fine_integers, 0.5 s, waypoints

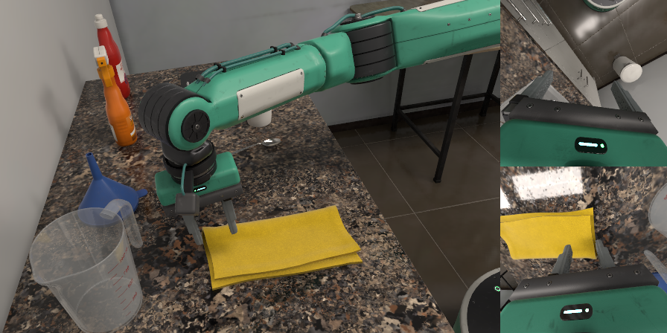R 661 -640 69, -8 6 -99, 76 -64 -10, 44. L 565 -109 271, 0 0 -100, 0 100 0, 110. Camera 977 -306 532, -62 -50 -61, -57 81 -8
66137,-64049,6902,-27684,-12817,686,4411,56511,-10900,27057,2,-31390,-36,11000

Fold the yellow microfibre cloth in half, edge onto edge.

63217,-59739,7560,-24971,-17752,738,3907,56444,-10904,27076,11,-31401,-32,11000
